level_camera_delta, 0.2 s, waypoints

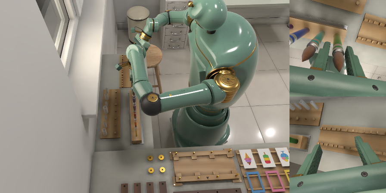R -70 932 969, -54 75 -38, -41 16 90, 66. L -63 925 765, -11 99 -1, -8 0 100, 31. Base. Camera 1809, 0 81 58, 100 0 0

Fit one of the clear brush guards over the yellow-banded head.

R499500500 L485495500500500500501 B500500500
